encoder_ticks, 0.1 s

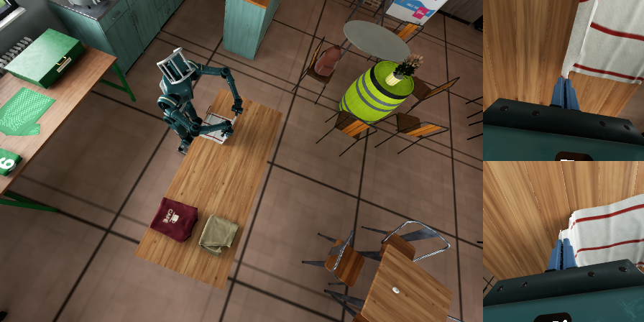R joints 90 23 -103 70 -88 76 -43, 569 -131 956, 5 0 -100, -100 0 -5, 2. L joints 92 23 -107 71 95 -74 -43, 567 133 954, 5 0 -100, -100 0 -5, 2. Torso joints 456. Base. Camera 772 -1033 2724, 1 37 -93, 93 34 15
3068,2308,880,2843,1049,2911,1559,2,3092,2308,835,2853,3128,1211,1563,2,456,0,0,2048

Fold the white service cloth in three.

3042,2280,875,2779,1031,2879,1530,1,3072,2277,814,2789,3126,1252,1533,1,455,0,0,2048
